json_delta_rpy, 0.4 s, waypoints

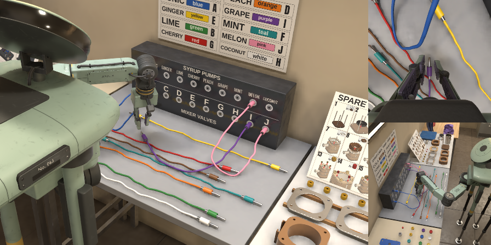R 697 127 62, 12 17 -98, 80 -59 0, 22. Base. Camera -423 -712 923, 73 43 -52, 53 -85 4

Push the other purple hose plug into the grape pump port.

{"arm": {"position": {"x": 5.3, "y": 7.4, "z": -31.2}, "rotation": {"roll": 0.2, "pitch": -0.1, "yaw": 0.5}}, "base": {"forward": 0.6, "left": 0.0, "turn_left": 0.0}}
